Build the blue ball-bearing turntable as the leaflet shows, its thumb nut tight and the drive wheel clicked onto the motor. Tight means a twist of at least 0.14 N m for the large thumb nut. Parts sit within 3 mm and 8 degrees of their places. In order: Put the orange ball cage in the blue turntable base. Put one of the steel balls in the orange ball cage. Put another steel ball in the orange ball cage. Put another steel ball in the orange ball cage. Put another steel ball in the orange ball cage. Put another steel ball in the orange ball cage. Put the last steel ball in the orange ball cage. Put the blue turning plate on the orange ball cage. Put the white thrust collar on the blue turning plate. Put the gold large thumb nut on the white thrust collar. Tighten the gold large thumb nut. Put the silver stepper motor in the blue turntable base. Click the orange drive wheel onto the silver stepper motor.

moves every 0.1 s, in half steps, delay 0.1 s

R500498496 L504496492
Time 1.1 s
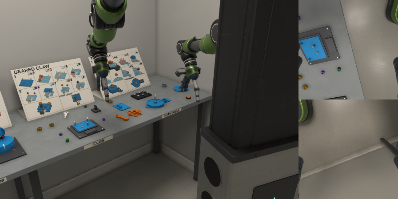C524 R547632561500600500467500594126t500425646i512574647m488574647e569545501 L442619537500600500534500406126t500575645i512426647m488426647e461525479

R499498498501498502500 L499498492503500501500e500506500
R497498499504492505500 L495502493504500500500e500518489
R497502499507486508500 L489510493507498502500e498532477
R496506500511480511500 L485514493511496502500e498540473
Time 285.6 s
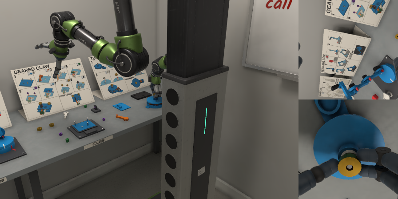C524 R505663631500600500536500407021t500480630i512519631m488518631e555567552 L380582545433556548545583467126t500575645i512426647m488426647e479566481

Rt500504498i500496499m500499499
hold
R501498502m500498499
hold
Ri500496498
Rm500497498
hold
hold
Rt500504498
Ri500495498m500496499
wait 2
R502498499500514500500m500496498
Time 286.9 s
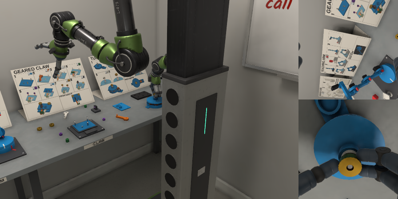C524 R505663631500600500536500407020t500481629i512518631m488518631e555567552 L380582545433556548545583467126t500575645i512426647m488426647e479566481

R502498499500532500500
R502498499500554500500
R502498499500572500500
R502498499500588500500
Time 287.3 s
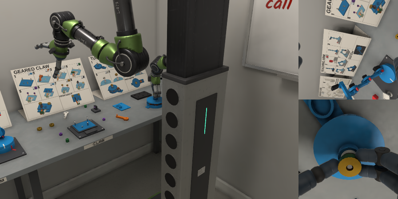C524 R505663631500600500517500401019t500481629i512517631m488518631e555567553 L380582545433556548545583467126t500575645i512426647m488426647e479566481

R502498499500596500500
R500498500500602500500
R498498501502602499500i500499500
R498498501499604498500
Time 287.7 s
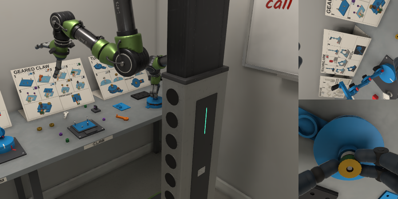C524 R506663631499600500463499407019t500481629i512516630m488519631e552568557 L380582545432556548545583467126t500575645i512426647m488426647e479566481

R499500498499604498500
R499500498500604500500
R500500500500602500500
R501500497498602501500
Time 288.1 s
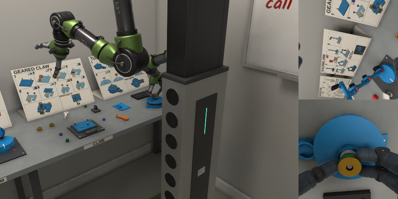C524 R505663631499600501417500445020t500481629i512518631m488518630e545567565 L380582545433556548545583467126t500575645i512426647m488426647e479566481

R501500497496600500500i500496498
R499498498497582499500
R501498497497560499500
R501498497498544501500
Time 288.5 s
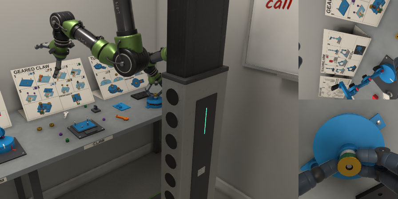C524 R506663631500600501400500494019t500481629i512518631m488517630e539566572 L380582545433556548545583467126t500575645i512426647m488426647e479566481

R501498497498538501500
R499498498498536501500
R499500498498534501500
R500500500498534501500
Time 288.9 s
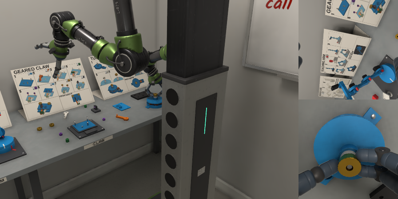C524 R506663631500600501401500517020t500481629i512518631m488517630e537566575 L380582545433556548545583467126t500575645i512426647m488426647e479566481

R501500497499534503500
R501500497499534503500
R501500497498534501500
R501500497498534501500
